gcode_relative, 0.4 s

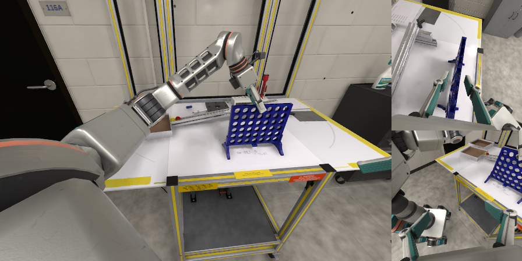R 435 -83 1157, -13 74 -66, 97 24 8, 144. L 735 230 1145, 40 -41 -82, -71 -71 0, 46. Camera 113 56 1410, 65 53 -55, 63 -78 0

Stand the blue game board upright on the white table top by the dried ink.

T1 G91 G1 X0.0 Y-0.1 Z0.0
T2 G91 G1 X3.5 Y-4.0 Z-10.1
